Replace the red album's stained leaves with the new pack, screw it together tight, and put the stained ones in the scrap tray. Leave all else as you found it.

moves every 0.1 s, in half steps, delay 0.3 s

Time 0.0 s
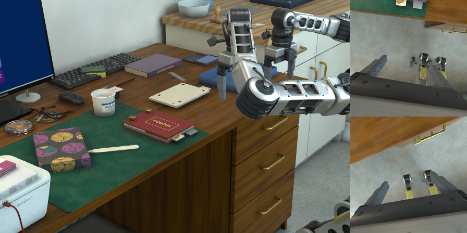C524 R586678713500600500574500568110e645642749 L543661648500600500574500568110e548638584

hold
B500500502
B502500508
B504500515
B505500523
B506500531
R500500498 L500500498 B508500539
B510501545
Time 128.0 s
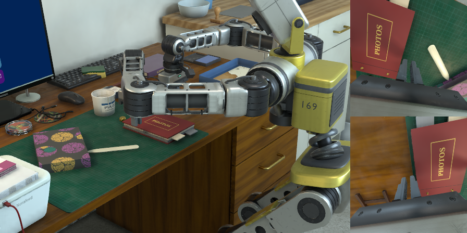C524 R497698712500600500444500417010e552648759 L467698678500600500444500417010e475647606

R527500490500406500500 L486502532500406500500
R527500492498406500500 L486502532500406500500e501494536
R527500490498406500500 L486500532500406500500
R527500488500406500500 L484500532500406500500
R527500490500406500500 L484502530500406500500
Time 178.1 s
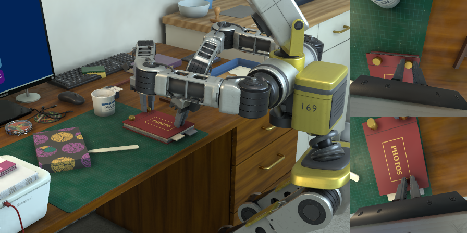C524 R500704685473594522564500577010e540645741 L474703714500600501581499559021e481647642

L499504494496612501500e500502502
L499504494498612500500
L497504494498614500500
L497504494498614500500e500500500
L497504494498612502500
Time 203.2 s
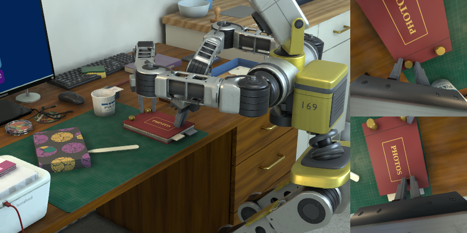C524 R500704685473594522564500577010e540644741 L474704714500600500402500481031e481649642

L500500500500414500500
Re500506500 L500502500500398500500e500496498
L500502500500390500500
L498500500500388500500
L500500500500388500500
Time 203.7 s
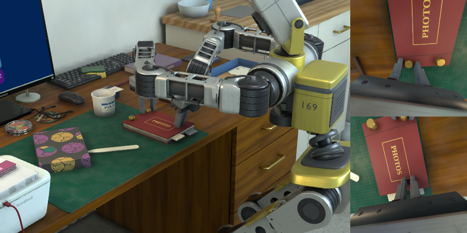C524 R500704685473594522564500577010e540644741 L474704714500600500422500437031e481649642

L500500500500388500500e500496500
L500500500500388500500
L498500500500386500500
L500502500500386500500e500496502
L500502500500388500500
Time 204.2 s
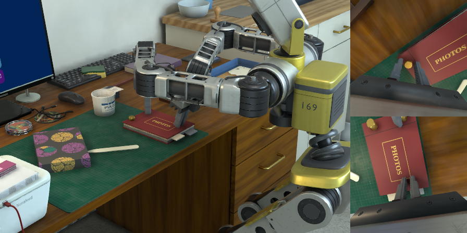C524 R500704685473594522564500577010e540645741 L474704714500600500514500401031e481649642

L500500500500388500500
L500502498500388500500e500498500
L498502500500388500500
L498500500500388500500
L500498502500386500500e501494504
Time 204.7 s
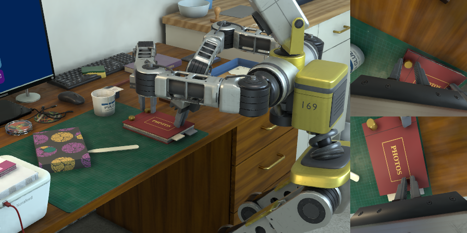C524 R500704685473594522564500577010e540644741 L474704714500600500593500463031e481648642

L500500500500386498500
L500502500500388500500
L498504500500388500500e502498500
L500500500500388500500
L500500500500388500500
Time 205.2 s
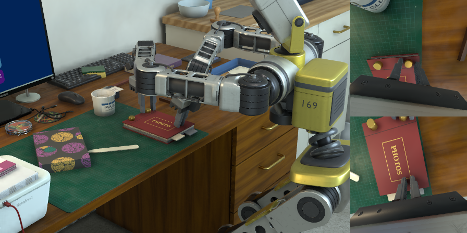C524 R500704685473594522564500577010e540644741 L474704714500600500578500562031e481647642

L500498502500388500500e500494502
L500502502500388500500
L498502500500386500500
L500504498500386500500e500496498
L500500500500388500500
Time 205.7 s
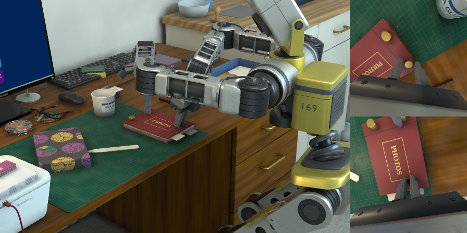C524 R500704685473594522564500577010e540645741 L474704714500600500486501599031e481647642

L500498500500392500500
L498500500500406500500
L498502500500426500500e500496498
L500500500500458500500
L500500500
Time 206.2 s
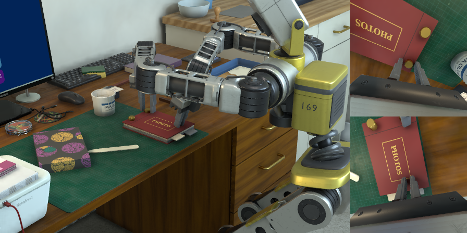C524 R500704685473594522564500577010e540645741 L474704714500600500408500540031e481646642

hold
L498502500500500500469
hold
hold
hold
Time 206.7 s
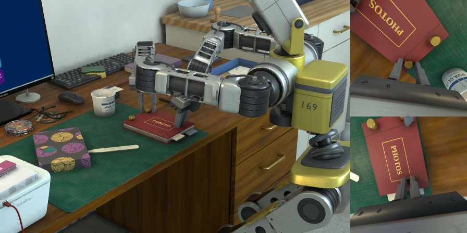C524 R500704685473594522564500577010e540644741 L474704714500600500401500515026e481646642

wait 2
L500500500500528500500
L500500500500560500500
L500500500500586500500
L500500500500602500500e500498502
L500500500500610500500
L500500500500612500500
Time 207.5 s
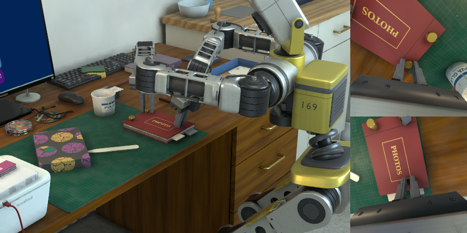C524 R500704685473594522564500577010e540644741 L474704714500600500406500535021e481646642

L500500500500614500500
L500500500500614500500e500500500
L500500500500612500500
L500500500500612500500
L500500500500612498500e500500500
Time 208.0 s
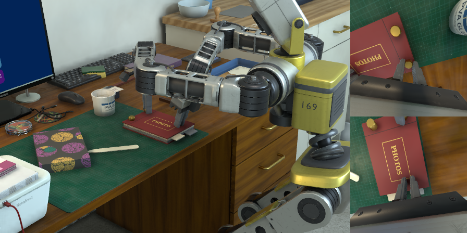C524 R500704685473594522564500577010e540644741 L474704714500600500479500598021e481647642

L500500500500614498500
L500500500500614500500
L500500500500612500500
L500500498500612500500e499498496
L500500498500614500500
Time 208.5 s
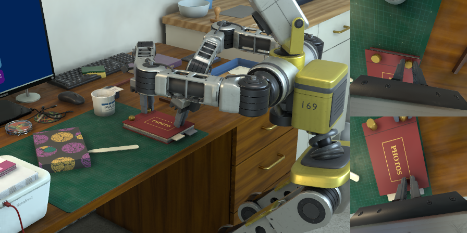C524 R500704685473594522564500577010e540644741 L474704714500600500574500567021e481647642

L500500498500614500500
L500500498500612500500e498500500
L500500498498612500500
L500500498498614500500
L500500500498614500500
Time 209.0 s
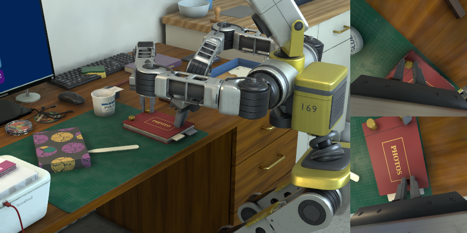C524 R500704685473594522564500577010e540645741 L474704714500600500595500470021e481648642

Re500504498 L500500500500614500500e500498500
L500500500500614498500
L500500498500614498500
L500500498500614500500
L500500498500614502500e500496498
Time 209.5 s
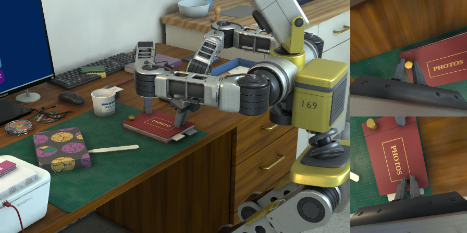C524 R500704685473594522564500577010e540644741 L474704714500600500522500402021e481648642

L500500500500614500500
L498500500500610500500
L498500500500596500500
L500500500500576500500
L500500500500544500500e500494500
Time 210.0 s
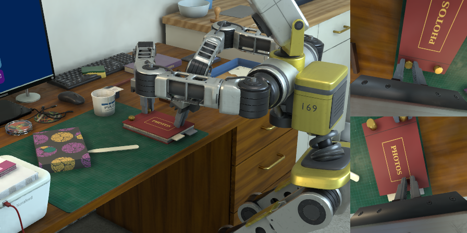C524 R500704685473594522564500577010e540644741 L474704714500600500427500432021e481649642

hold
hold
hold
L500500502500500500529
hold
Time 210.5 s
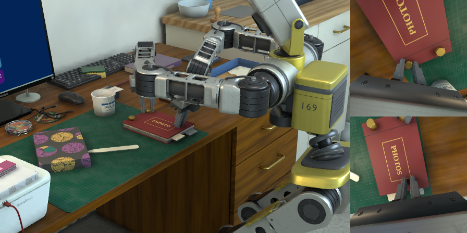C524 R500704685473594522564500577010e540644741 L474704714500600500402500480021e481649642

hold
hold
R500506502 L498498500
R500494502 L500484498
R503476504 L499468496
R514456512497500496500 L494452485500496500500
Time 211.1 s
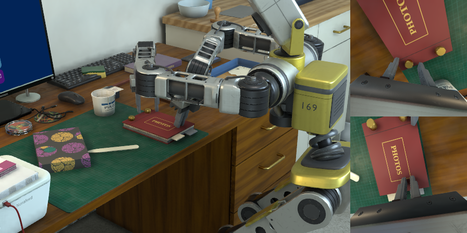C524 R500704685473594522564500577010e540644741 L474704714500600500402500480050e481649642

R529446520493500493500 L488444469500492500500
R549448532488500486500 L479450446500484500500
R566452541485500482540 L474464425500478500540
R577454546483500480540 L470470413500474500540e481484418
R579456548483500478540e558504567 L469470409500474498540
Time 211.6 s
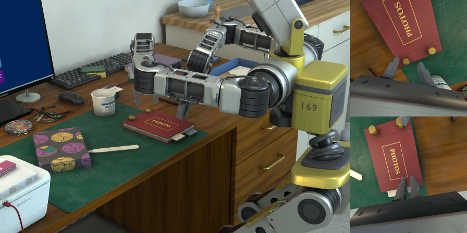C524 R503696688476595519564500577010e542640745 L473694711500600500403500477050e480644639

R573458545485500480540 L467470410498474498520
R560464538487502482540 L468472412498474500500
R542472527490502487526 L469472420500476500500e500486429
R526484517495500491500e527488519 L472476429500478500500
R513494508497500494500 L481484450498484500500
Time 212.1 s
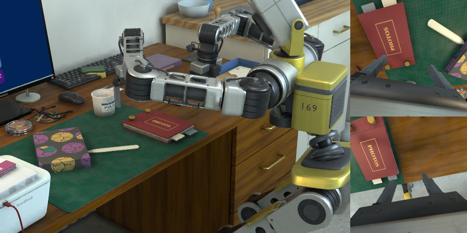C524 R522684700493600505564501577084e556639762 L465685688500600500410500456110e475641617

L490490469498490498500
L494494487
hold
hold
hold
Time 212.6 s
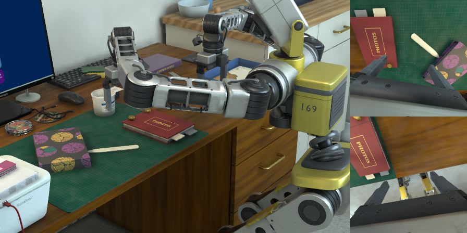C524 R529680704500600500565500576110e563638767 L459680672500600500419500441110e476639603

hold
L500500500
hold
hold
hold
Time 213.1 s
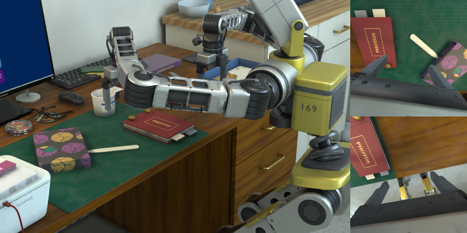C524 R529680704500600500565500576110e562638767 L459680671500600500419500441110e476639603

hold
hold
hold
hold
hold
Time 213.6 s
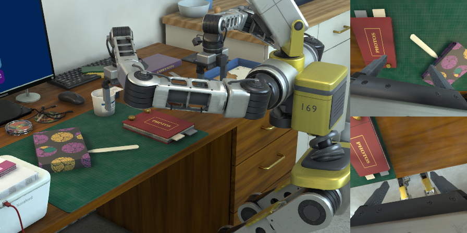C524 R529680704500600500565500576110e562638767 L459680671500600500419500441110e476639603

done
